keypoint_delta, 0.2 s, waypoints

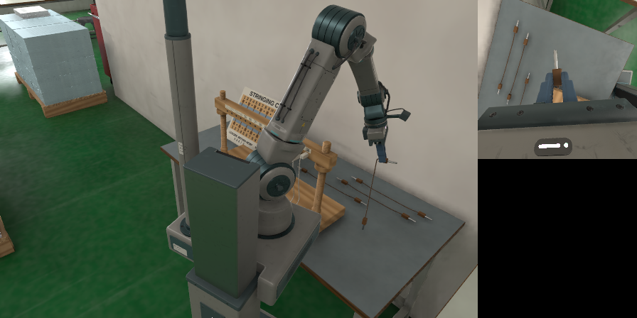R 479 634 971, 31 94 -15, -43 0 -90, 13. Base. Camera 977, 0 55 83, 100 0 0

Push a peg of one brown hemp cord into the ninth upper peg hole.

R500500500494500488505500512 B500500500
